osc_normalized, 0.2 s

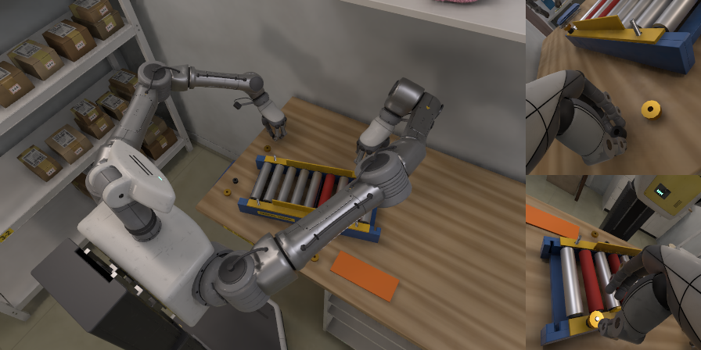R 665 -265 156, 0 0 -100, -94 34 0, 36, tips 14 24 134, 25 77 135, 7 76 135, -11 43 71. L 684 140 29, 0 0 -100, 9 100 0, 11, tips 16 -32 134, 26 -60 135, 6 -60 134, -11 -47 60. Base. Camera -41 -505 1103, 41 43 -80, 59 -80 -12

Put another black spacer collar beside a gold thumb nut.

[0.000, 0.000, 0.000, 0.000, 0.000, 0.000, 0.31, 0.000, 0.000, 0.000, 0.000, 0.000, 0.000, 0.000, 0.000, 0.000, 0.000, 0.000, 0.000, -0.004, -0.004, -0.029, 0.000, 0.000, 0.000, 1.00, -0.006, 0.002, 0.005, 0.000, 0.000, 0.000, 0.000, 0.000, 0.000, 0.000, 0.000, 0.000, 0.000, 0.000, 0.000]
